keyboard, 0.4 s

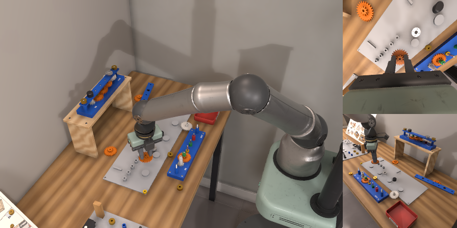R -108 954 830, -5 99 9, 90 1 44, 22. Camera 1025, -1 67 74, 100 2 0

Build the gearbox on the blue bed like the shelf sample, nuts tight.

> d96 r17 w39 e10 x22
